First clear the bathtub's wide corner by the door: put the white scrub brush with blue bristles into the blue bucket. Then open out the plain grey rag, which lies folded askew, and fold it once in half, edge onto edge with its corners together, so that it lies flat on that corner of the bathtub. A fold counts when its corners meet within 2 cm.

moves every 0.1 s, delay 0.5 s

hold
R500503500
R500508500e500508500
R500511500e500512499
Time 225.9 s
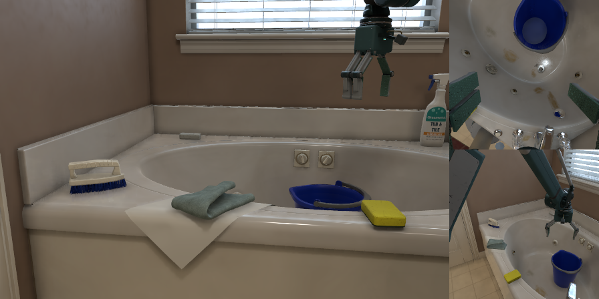C514 R612529540500600500581500559164e633353423

R500509500e500510499
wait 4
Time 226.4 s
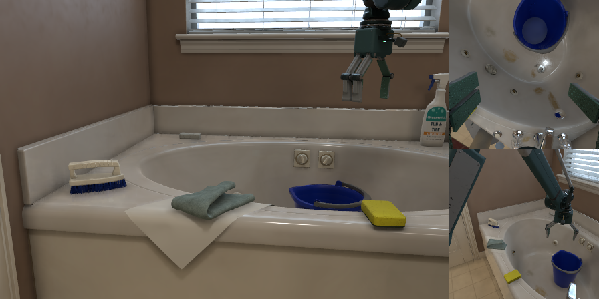C514 R612533540500600500581500559164e633356424

hold
hold
hold
R478502496501496504493
R456504491503491508487
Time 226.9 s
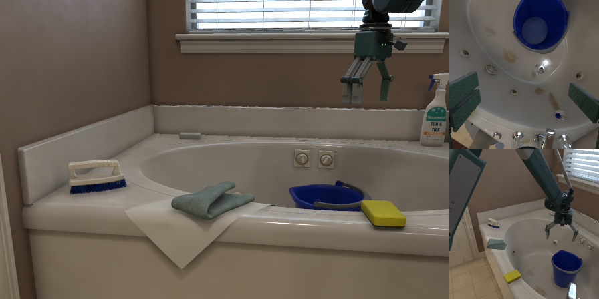C514 R612533540500600500581500559164e633357424

R448505490504490508500
R448505491503490509480
R447505490503490510500
R449504490503490511483
R448504490503490511500
R448505491503490511493
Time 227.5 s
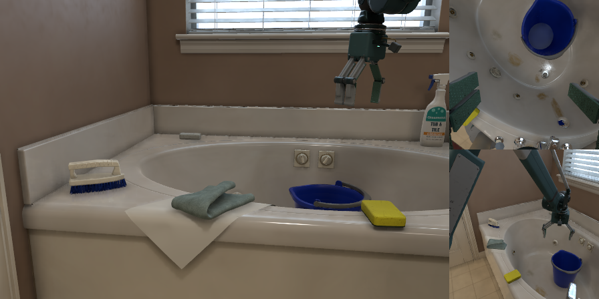C514 R600535538493600503575503566164e629357422

R448504490503490511500
R449504490503490511493
R448504490503489511500
R448505490503489511494
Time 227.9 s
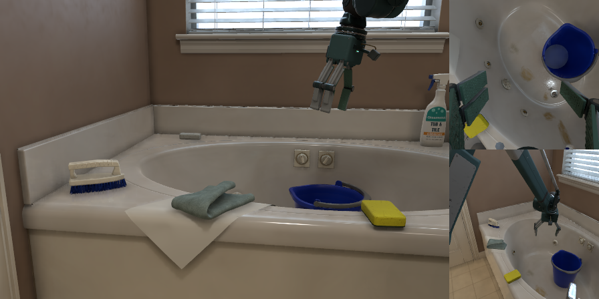C514 R577537534480598505564509577137e623358422

R448505490503490511500
R449504490503490511493
R449504491503490511500
R449504491503490510494
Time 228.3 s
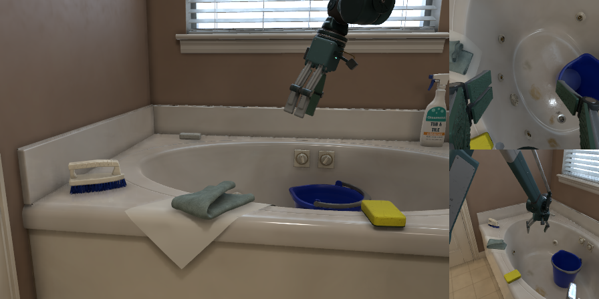C514 R554539530466594506549512586123e616360423

R448504490503490510500
R448505490503490511493
R448505490503489511500
R449504490503489511493
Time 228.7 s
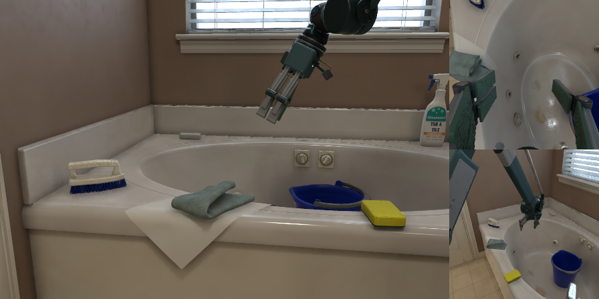C514 R531541525452588504533514593109e608365425

R449504490503490511500
R449505490503490511493
R448505489503490510500
R449504490503490510494
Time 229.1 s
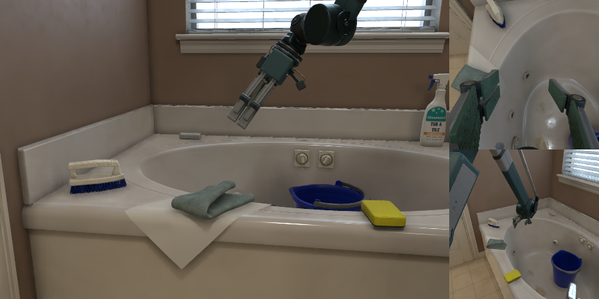C514 R508543521441580500517513598096e599372428

R448504490503490511500
R449505491503490511495
R451508490502491509500
R454513491502493508500
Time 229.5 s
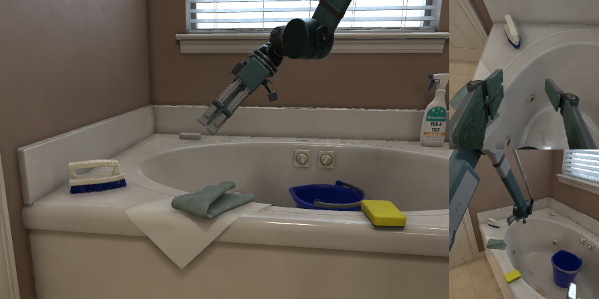C514 R485545517431572493500509600082e590381432

R458519491502496506500
R462523492
R466526492500500502500
R470526493
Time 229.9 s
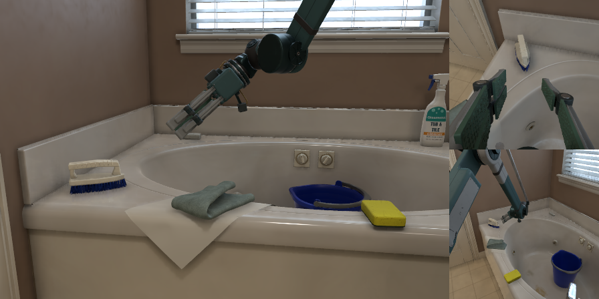C514 R462547513423563485483503599071e579393435

R482516496
R494505498
R500500500
hold
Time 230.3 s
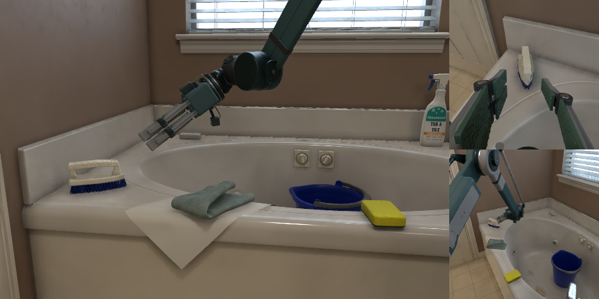C514 R444556509421558481478501597071e569406437

R499501500500500500497
R492505499500499500500
R484509498500498500494
R480512498501498500500
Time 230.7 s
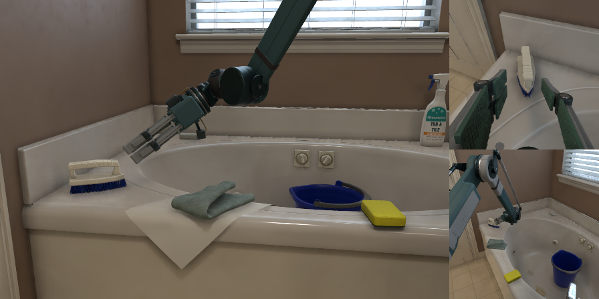C514 R438562508420557481478500597071e566410437

R480511497501498500492
R480512496
R481512497500499501500
R481511498500499501500
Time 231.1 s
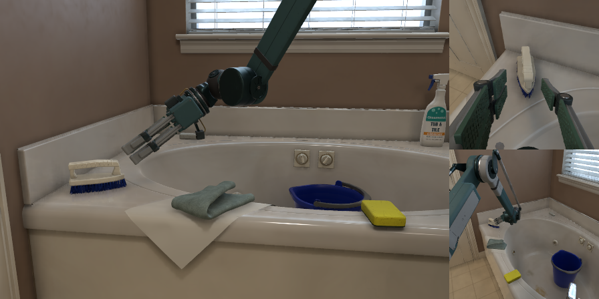C514 R435563507420557481477500597071e564413437

R482510498500499500500
R489506498
R497502499501500500497
hold
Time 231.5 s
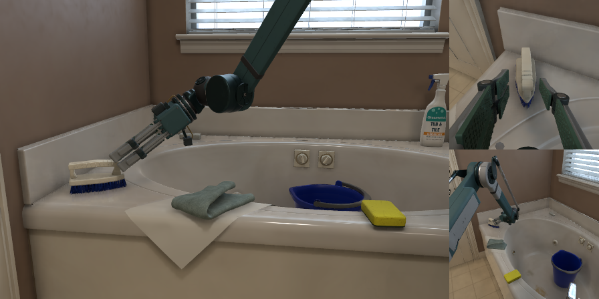C514 R426569506421558478474500596062e559421437

R500500500
hold
hold
hold
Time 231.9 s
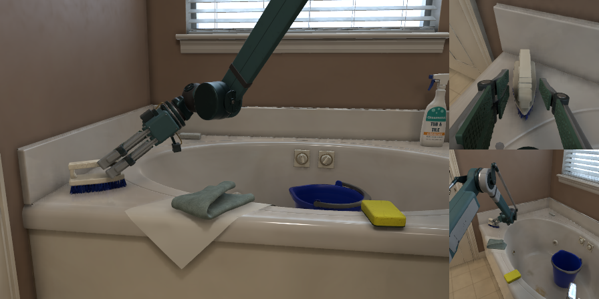C514 R420572506422558477472500596062e556426437

R501500500500500500460
R501500500500500500460
R500500500500500500460
R499500500500500500490
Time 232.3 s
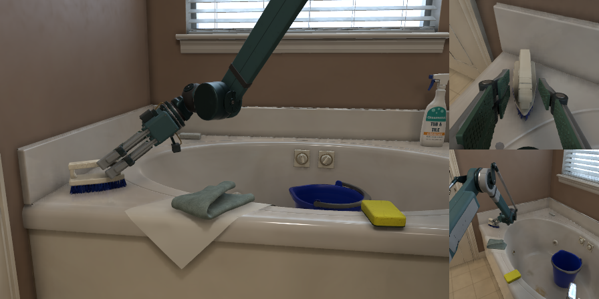C514 R420572506421558477472499596059e556426436

R500501500500500500490
R500501500500500500490
R500501500500500500490
hold
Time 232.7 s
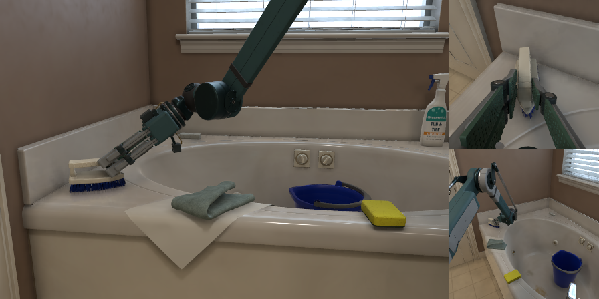C514 R420572506422558477472500596027e556425437

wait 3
R504479499
R510458499
R518450502500502499500
R522458506498504499500
R532470512497508498500
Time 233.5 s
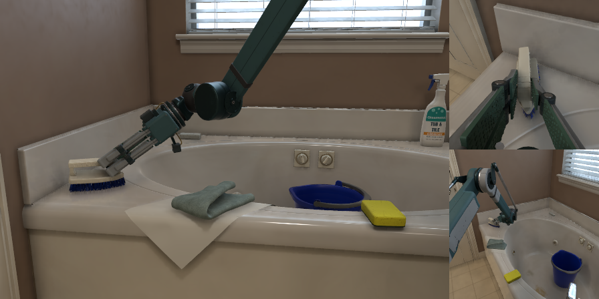C514 R420572506421557477472500596027e556426437

R540485519497512496500
R545493523496514495500
R546497523496514493500
R546498524496515492500
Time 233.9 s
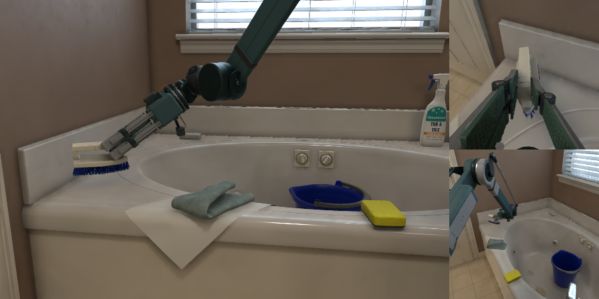C514 R426555506422559479475500597027e563407433

R545498524496515492500
R546498524497515493500
R546498524497515493500
R546498524496515492500
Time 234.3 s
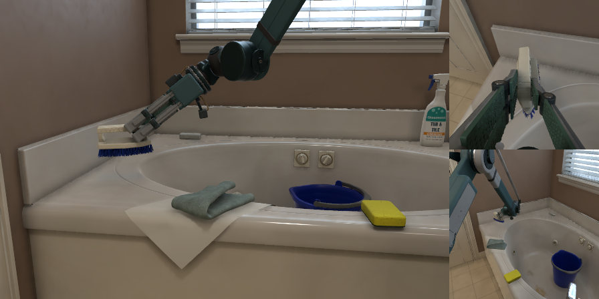C514 R444549514423563491493507600027e573395432

R546498524496515492500
R546499524497515492500
R546500524497515493500
R545502523497514493500
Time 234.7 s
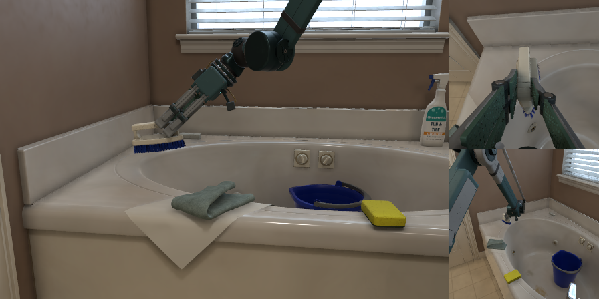C514 R465547524428569504517512598027e582386431

R546503523497514493500
R546505523497514493500
R547505524497513493500
R545508523497512493500
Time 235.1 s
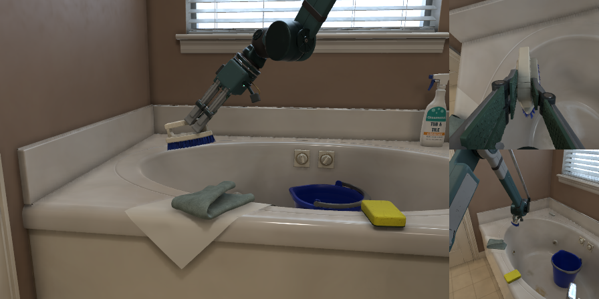C514 R486547535438577514540516590027e590380431

R546510523497512494500
R546511522498512494500
R546512522498512494500
R544514522498511494500
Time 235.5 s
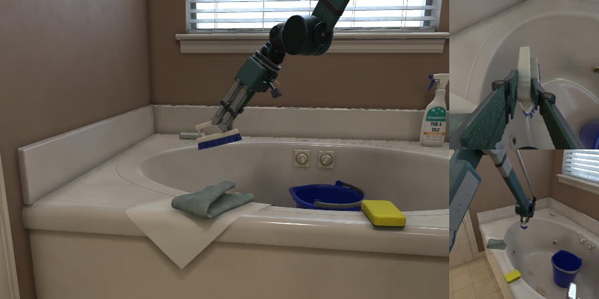C514 R506548544448583521559516579027e597377432

R545516522498510494500
R545516521498510495500
R544517521498510495500
R544518521498509495500
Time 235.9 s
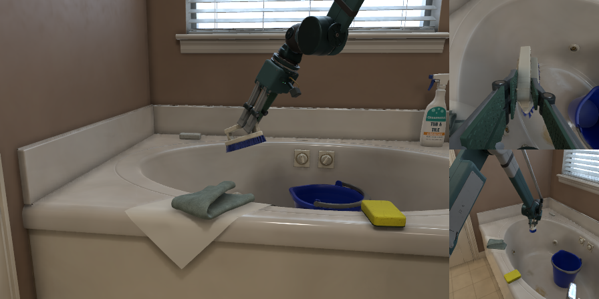C514 R527552554459587526573515567026e604378436

R544518521498509494500
R544517521498509495500
R544517521498510495500
R544517521498510495500
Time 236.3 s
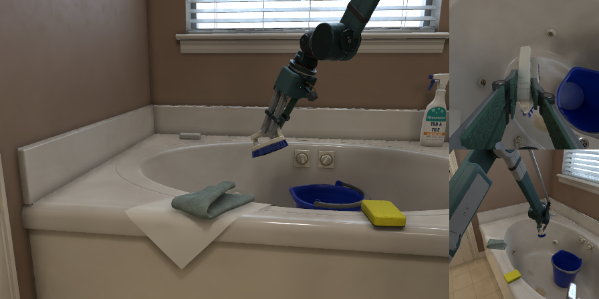C514 R547559563468591528583512554026e609382442

R544518521498509495500
R544517521498509495500
R545518521498509495500
R545518521498509495500
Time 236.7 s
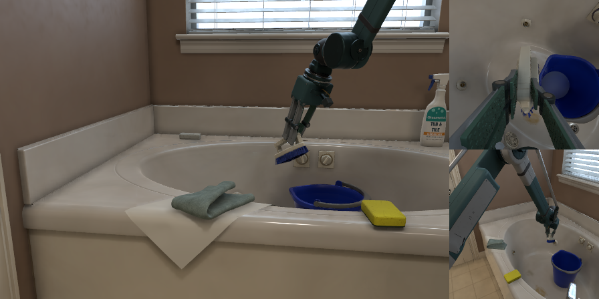C514 R567567572478593528590509542026e616388448

R541516519498509495500
R524509512499506496500
R508503504
R500500500
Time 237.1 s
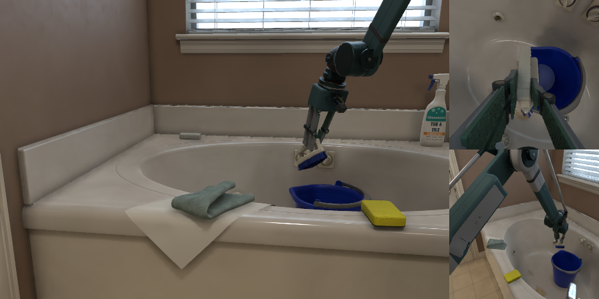C514 R587574581487595527596505529026e622395455

hold
R499500500
hold
R500511500
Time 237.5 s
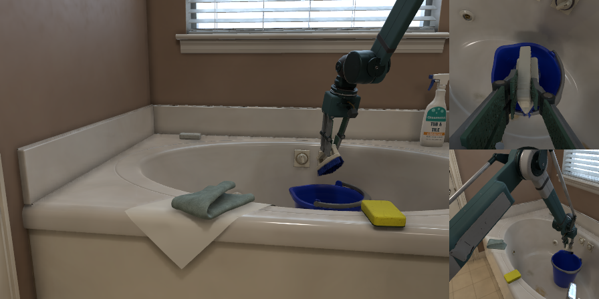C514 R601580587494597525598501519026e626400459

R500531500
R500545500
R501547499
R501546499
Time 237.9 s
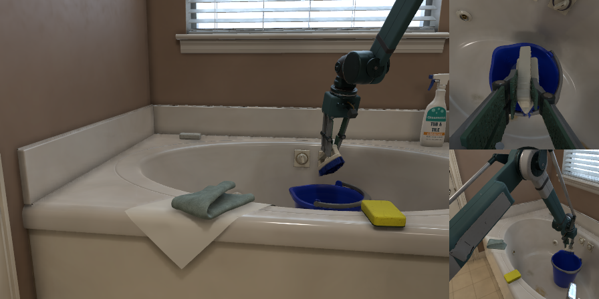C514 R601580587495597526598500519026e625400459

R500546499
R500546500
R501547500
R501545499
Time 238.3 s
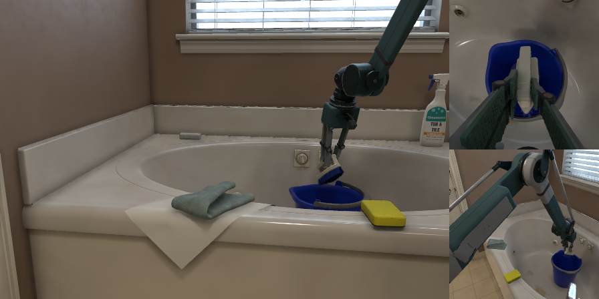C514 R601595587495596526598500519026e624413465

R500543499
R500539499
R500533500
R500528500
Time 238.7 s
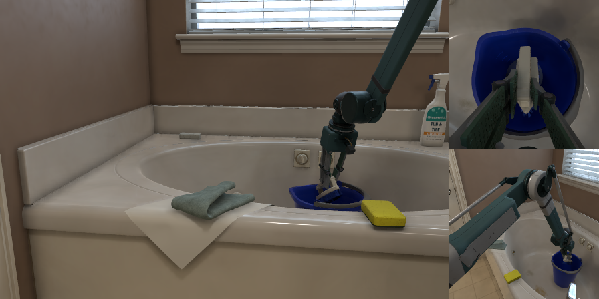C514 R601616587495596526598500519026e623430471

R500526499
R500519499
R500508500
hold
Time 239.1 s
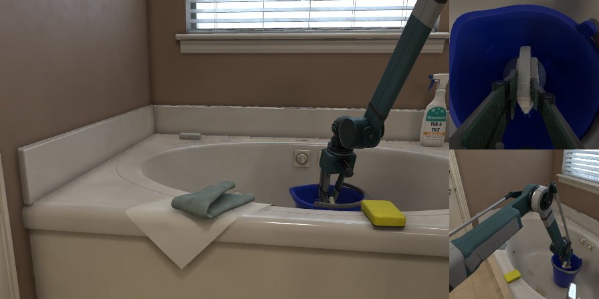C514 R601635587495596526598500519026e623445475

hold
hold
R500499500500500500529
hold
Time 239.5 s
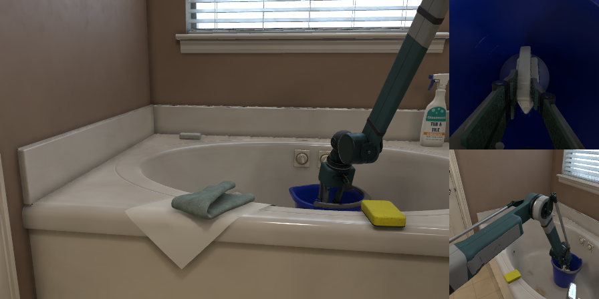C514 R601644587495596526598500519026e622453476

R500500500
hold
hold
hold
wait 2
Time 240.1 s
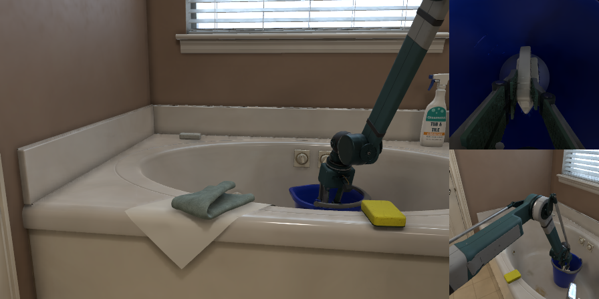C514 R601644587495597525598500519026e622453476

hold
hold
hold
hold
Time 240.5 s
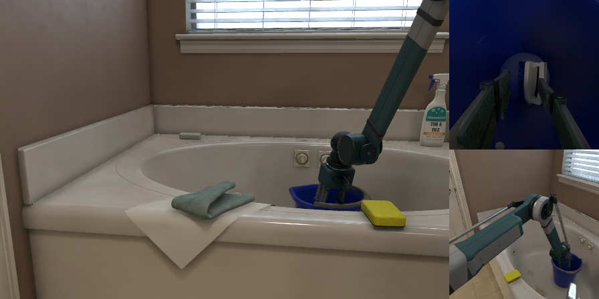C514 R601644587495597525598500519055e622453476

R500477500
R500455500
R501447499
R501450500
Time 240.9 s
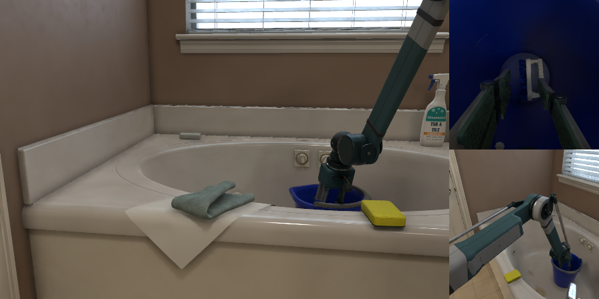C514 R601644587495597525598500519055e622453476

R500448501
R500449500
R498449497500499500500
R494450494499499501500
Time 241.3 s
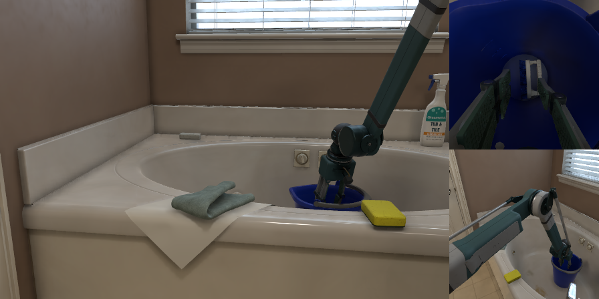C514 R601632587495597525598500519055e623438473

R486455486498498502500
R479461478497496502500
R473470471496494503500
R469480467495493504500
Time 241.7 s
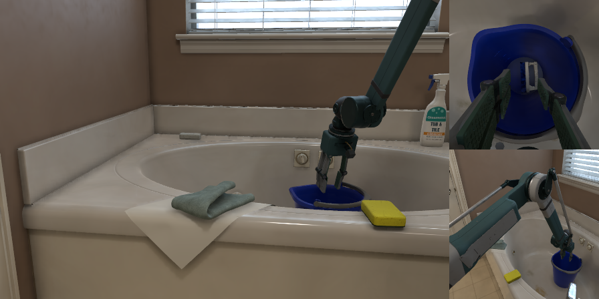C514 R601608586495597525598500519055e624419467

R466487464495493504500
R464490463494493504500
R464490462493492504500
R464491462493492505497
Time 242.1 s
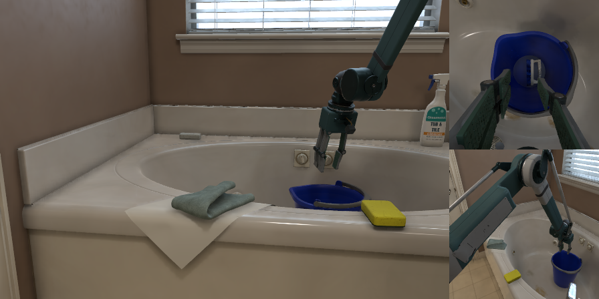C514 R594589579492597521597503524055e622403459

R465491462493492505500
R464492462493492504500
R464491462493492504500
R464491463493493505500
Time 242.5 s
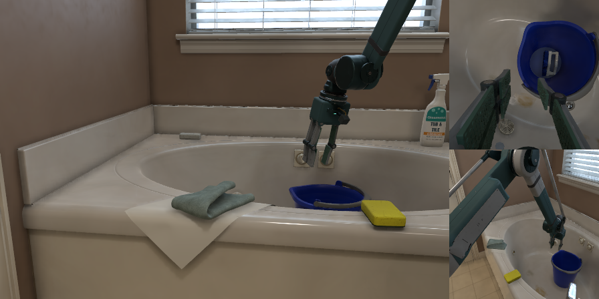C514 R579583563485598513594510533055e616395453

R465491462493493505500
R464491462493492505500
R464491462493492505500
R464491463493492505500
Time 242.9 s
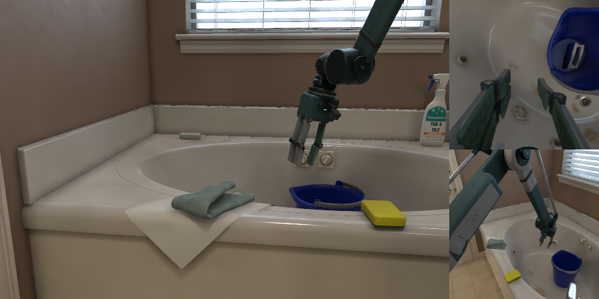C514 R563579546479598503589518543052e610390448

R465491462493492505500
R465491462493492505500
R465491462493493504500
R464491462493493504497
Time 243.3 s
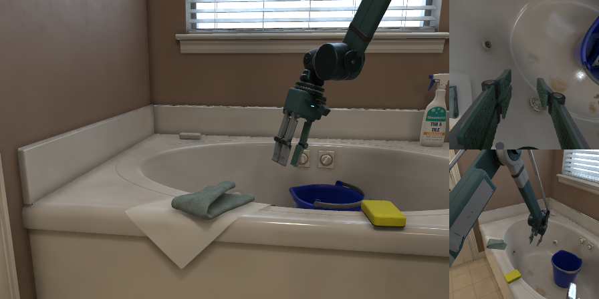C514 R547575530473596493582527550052e604386443

R464491462493492505497
R464491463493492505500
R464491463493493505500
R467492465493493505500
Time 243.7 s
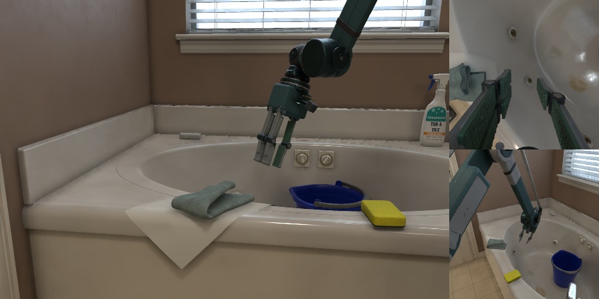C514 R531570513469593482574536557052e597384438

R480495478
hold
hold
hold
